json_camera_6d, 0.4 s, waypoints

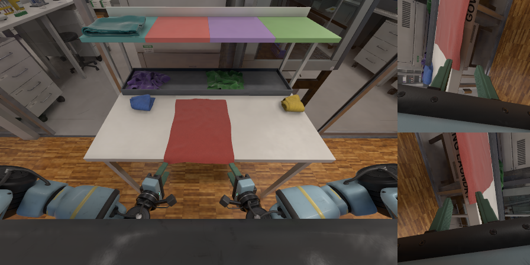R 133 155 579, -21 -51 84, 0 -86 -52, 42. L -136 153 580, 21 -50 84, -1 86 52, 42. Base. Head 0 52. Camera 1345, 0 -62 -78
{"right": {"position": [0.133, 0.155, 0.579], "rotation": [-0.978, 0.107, -0.177, 0.000, -0.856, -0.517], "gripper": 0.042}, "left": {"position": [-0.136, 0.153, 0.580], "rotation": [0.977, 0.116, -0.181, -0.006, 0.856, 0.517], "gripper": 0.042}, "base": [0.000, 0.000, 0.000], "head": [-0.001, 0.899]}

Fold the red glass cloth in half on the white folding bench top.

{"right": {"position": [0.134, 0.126, 0.595], "rotation": [-0.978, 0.107, -0.177, 0.000, -0.856, -0.517], "gripper": 0.042}, "left": {"position": [-0.132, 0.124, 0.597], "rotation": [0.977, 0.116, -0.181, -0.006, 0.856, 0.516], "gripper": 0.042}, "base": [0.000, 0.000, 0.000], "head": [-0.001, 0.898]}
